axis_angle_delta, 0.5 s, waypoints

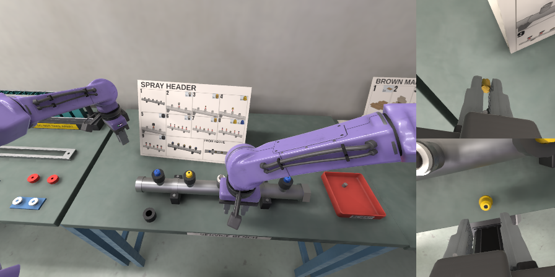R 369 -51 93, 0 0 -100, 0 -100 0, 36. L 609 373 91, 1 0 -100, -64 -77 0, 11. Base. Head 5 46. Camera 131 7 622, 69 5 -72, 8 -100 0

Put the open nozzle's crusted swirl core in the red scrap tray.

right position: 4.8 2.4 6.0; rotation: -0.50 0.72 -0.48 0.2; gripper: 3.2
left position: -6.8 -2.5 7.0; rotation: 0.00 0.03 1.00 17.7; gripper: 0.0
base: 0.0 0.0 0.0
